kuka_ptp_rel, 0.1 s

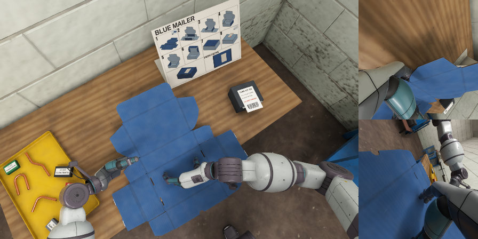R joints 40 36 -41 127 36 -58 -43, 569 -11 24, 58 2 -82, 3 100 5, 119, tips 20 -17 150, 30 131 153, 6 130 154. L joints 60 47 -43 93 110 -65 91, 697 119 122, -17 -98 6, -28 11 95, 119, tips 21 14 152, 30 -125 154, 6 -132 154. Torso joints 468. Base. Camera 483 57 978, 28 -18 -94, -56 -83 0

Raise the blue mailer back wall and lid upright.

R: SET_thumb({thumb_x 2.7, thumb_y 0.6, thumb_z -0.2})
L: PTP_REL {A1 -0.83, A2 0.24, A3 0.58, A4 0.74, A5 0.15, A6 0.74, A7 -1.40}
L: GRIP(103.8)
L: SET_index({index_x 0.1, index_y 1.0, index_z 1.3})
L: SET_middle({middle_x -0.1, middle_y 1.1, middle_z 0.9})
